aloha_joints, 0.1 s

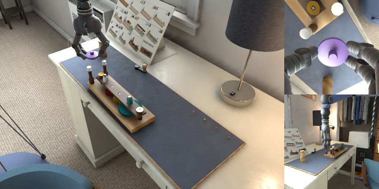R joints 108 24 -116 121 -66 4 33, 614 -38 143, 1 1 -100, -88 47 0, 48, tips 0 -35 176, 15 35 177, -15 35 178. Torso joints 698. Base. Camera 403 -949 701, 33 67 -66, 89 -45 -1
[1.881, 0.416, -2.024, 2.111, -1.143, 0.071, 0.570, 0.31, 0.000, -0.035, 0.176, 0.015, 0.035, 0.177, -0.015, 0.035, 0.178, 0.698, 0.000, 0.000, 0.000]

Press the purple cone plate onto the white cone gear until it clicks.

[1.930, 0.504, -2.054, 2.138, -1.140, 0.101, 0.197, 0.22, 0.000, -0.016, 0.171, 0.015, 0.021, 0.174, -0.015, 0.020, 0.174, 0.697, 0.000, 0.000, 0.000]
